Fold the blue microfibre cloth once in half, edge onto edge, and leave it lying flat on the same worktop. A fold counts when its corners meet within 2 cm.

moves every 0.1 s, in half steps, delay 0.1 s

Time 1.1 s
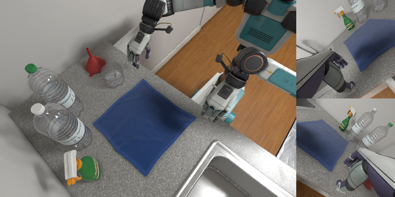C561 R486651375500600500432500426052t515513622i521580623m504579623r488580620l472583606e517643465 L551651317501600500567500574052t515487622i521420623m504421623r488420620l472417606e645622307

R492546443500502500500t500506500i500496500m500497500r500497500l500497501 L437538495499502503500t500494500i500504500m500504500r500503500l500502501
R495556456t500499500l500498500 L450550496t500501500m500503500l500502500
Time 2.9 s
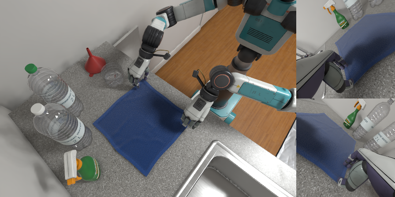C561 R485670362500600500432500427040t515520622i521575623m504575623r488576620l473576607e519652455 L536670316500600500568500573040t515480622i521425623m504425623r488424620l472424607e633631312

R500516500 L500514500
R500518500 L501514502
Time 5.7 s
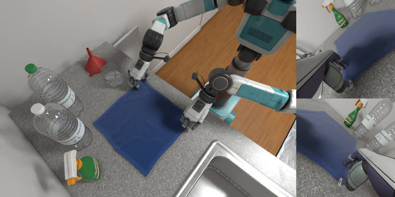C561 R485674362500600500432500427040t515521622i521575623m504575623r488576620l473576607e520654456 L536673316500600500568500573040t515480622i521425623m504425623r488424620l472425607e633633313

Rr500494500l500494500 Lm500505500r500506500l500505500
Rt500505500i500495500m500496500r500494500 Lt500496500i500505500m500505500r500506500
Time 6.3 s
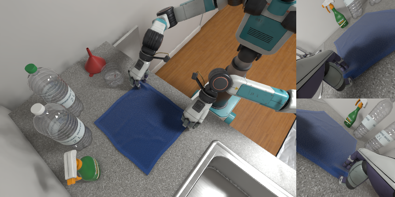C561 R485674362500600500432500427027t515526622i521568623m504568623r488565620l472568608e520654456 L536673316500600500568501573026t515474622i521433623m504433623r488435620l472433607e633633313

Rt500505500i500493499m500495500r500494500l500495500 Lt500495500i500506499m500505500r500506500l500504500
Rt500505500m500494500r500494500l500495500 Lt500495500i500506499m500505500r500506500l500504500
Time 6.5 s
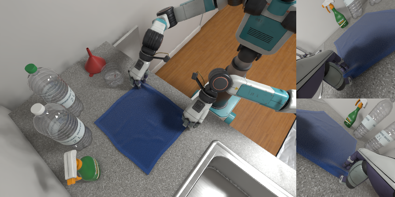C561 R485674362500600499432500427022t515529622i521565623m504567623r488561620l472564608e520654456 L536673316500600500568501573021t515472622i521436623m504435623r488439620l472437608e633633313

Rt500504500r500494500l500495500 Lt500495500m500506500r500506500l500504500
Rt500505500i500498500m500500499r500494500l500494499 Lt500495500m500501500r500506500l500505500
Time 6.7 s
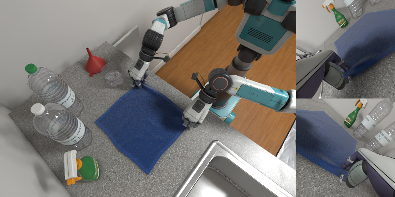C561 R484674362500600499432499427017t515532622i521561622m504566623r488557620l472561608e520654456 L536673316500600499568501573016t515469622i521439622m504436623r488442620l472439608e633633313

Rt500505500i500497500m500500499r500494499l500494499 Lt500495500i500503499m500498500r500506500l500505499
Rt500505500i500496499r500494499 Lt500495500i500504499r500506500l500505499
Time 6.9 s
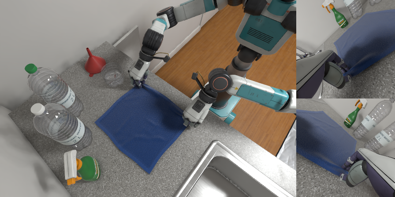C561 R484673362500600499432499427014t515534622i521560622m504566624r488554620l472558608e520654456 L536673316500600500568501573011t515466622i521441622m504440623r488446620l472442608e633633313

Rt500505500i500495499l501499500 Lt500495500l500505499
Rt500505500 Lt500495500i500498501l501500500
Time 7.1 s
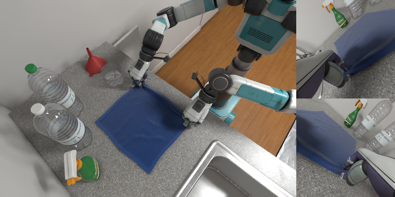C561 R485674362500600499432499427011t515537622i521558622m504567623r488550619l472554607e520654456 L536673316500600500568500573008t515464622i521443622m504439622r488450620l472445607e633633313

Rt500505500l500498500 Lt500494499i500499500l501500500
Rt500506500i500495499l500496499 Lt500494499i500503499l500502500
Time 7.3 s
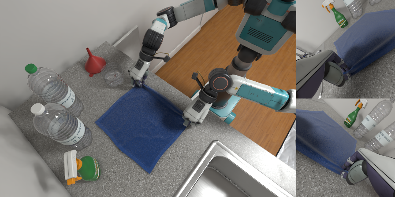C561 R485674362500600499432499427009t515538622i521557622m504567623r488548619l472554607e520654456 L536673316500600500568500573006t515462622i521443622m504439622r488452620l472447607e633633313

Rt500501499l500496499 Lt500494499i500503499
Li500499500l500503499
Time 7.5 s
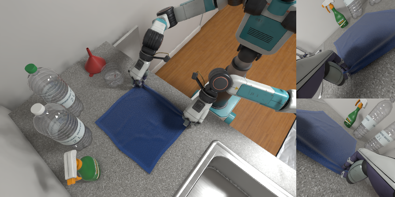C561 R485673362500600499432499427008t515539623i521557622m504567623r488548619l472552607e520654456 L536673316500600500568500573005t515460622i521441622m504439622r488452620l472447607e633633313

Rt501511496m500497500r500508500l500507501 Lt500500499
Rt502524489i499489496m500494498 L502506499
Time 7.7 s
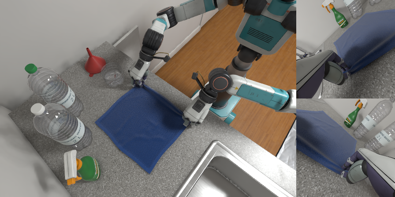C561 R485673362500600499432500427008t515539623i522556621m504566623r488548619l472550606e520654456 L536673316500600500568500573004t515459622i521441622m504439622r488452620l472449606e633633313

Rt505535480i498483493m500491496
Rt505535479i498480492m500492497 Lt501491497m500501500r500490500l500490502
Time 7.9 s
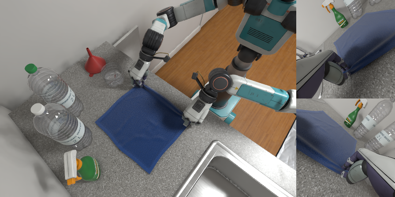C561 R485674362500600499432500427006t515540622i522556621m504565623r487551619l472554607e520654456 L536673316500600500568500573005t515459622i521440622m504439622r488452620l472450606e634633313

Lt502478490i499507498m500505498
Rm501496499 Lt505468482i499514496m500509497
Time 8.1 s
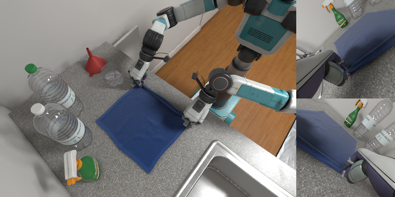C561 R485674362500600500432500427002t513543621i518558622m504561621r488555619l472558607e520654456 L536673316500600500568500573005t516459621i521440622m504439622r488450620l472448606e634633313

R500500500 L500500500t505469481i499515495m500509496
R501490502 L502490499i499516495
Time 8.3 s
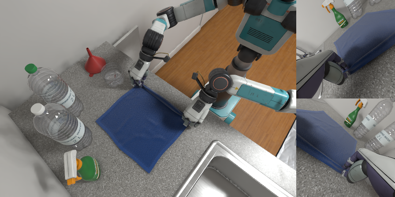C561 R485674362500600500432500427001t514543622i520558622m504560621r488556619l472558607e520654456 L536674316500600500568500573000t516455621i521439622m504440622r488443620l472441608e634633313

R501472502 L503472501t505470481i499517494
R502450503 L504450502
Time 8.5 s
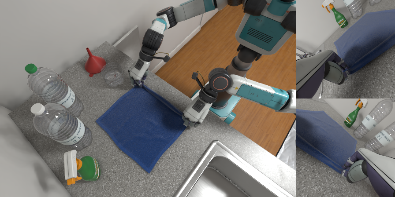C561 R485673362500600500432500427001t514543622i520558622m505560621r488556619l472558607e520654456 L536673316500600500568500573000t515454621i521438622m504441622r488442620l472440608e634633313

R506430506 L503430505r500501499
R506416506501500502500 L504416507
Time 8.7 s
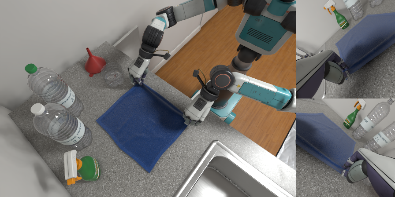C561 R485668363500600500432500427001t514543622i520558622m505560621r488556619l472558607e519652455 L537668316500600500568500573000t515454620i520438622m503440622r488442620l472440608e633631312

R506414506 L506416506e494450499
R505422504 L506424506
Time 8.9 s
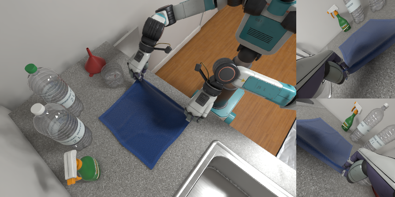C561 R485659363500600500432500427001t514543622i520558622m505560621r488556619l472558607e518648453 L537658317500600500568500573000t515454620i520438622m503440622r488443619l472440608e633626312

R502438503 L505438504502500499500
R502454503 L504454502
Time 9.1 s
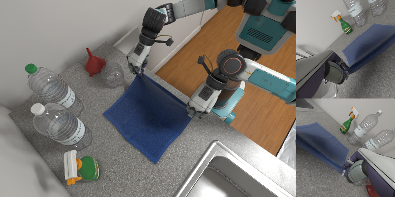C561 R486650364500600500432500427001t514543622i520558622m505560621r488556619l472558607e516645451 L538650317500600500568500573000t515454620i520438622m503440622r488443619l472440608e632621312

R502472503 L501472502
R501488502 L501488502
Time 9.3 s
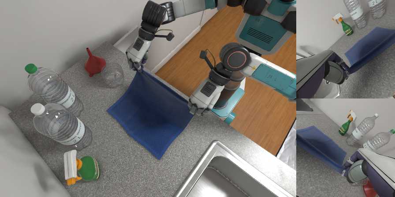C561 R486645364500600500432500427001t514543622i520558622m505560621r488556619l472558607e516642449 L538645318500600501568499573000t515454620i520438622m503440622r488443619l472440608e632618312

hold
hold
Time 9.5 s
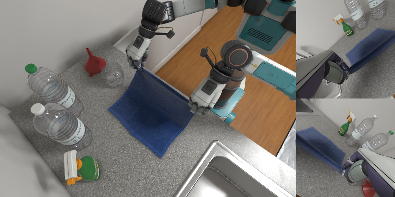C561 R486643364500600500432500427001t514543622i520558622m505560621r488556619l472558607e516641449 L538643318500600501568499573000t515454620i520438622m503440622r488443619l472440608e632618313

hold
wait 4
R490502488 L490502488
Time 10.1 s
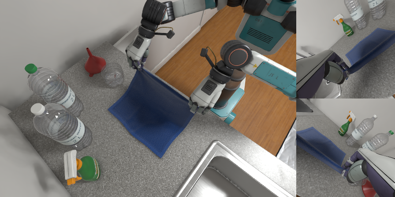C561 R486643364500600500432500427001t514543622i520558622m505560621r488556619l472558607e516641449 L538643318500600501568499573000t515454620i520438622m503440622r488443619l472440608e632618312

R477504475 L478508476
R465508463 L466514465
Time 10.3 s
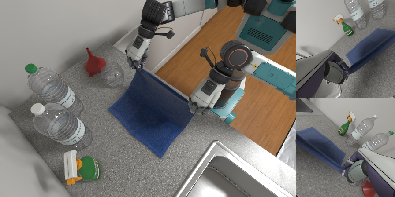C561 R485644363500600500432500427001t514543622i520558622m505560621r488556619l472558607e516641448 L537643317500600501568499573000t515454620i520438622m503440622r488443619l472440608e631618313

R458512456 L459516458498500501500
R451518450500502500500 L456522454
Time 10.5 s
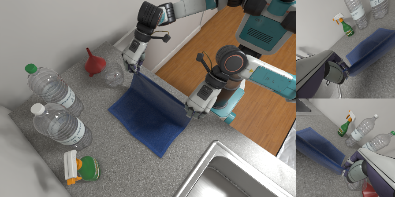C561 R481645359500600500432500427001t514543622i520558622m505560621r488556619l472558607e516641444 L533645313501600501568499573000t515454620i520438622m503440622r488443619l472440608e629618314

R451526450 L455530453
R454536454 L456538454498502501500e471508521
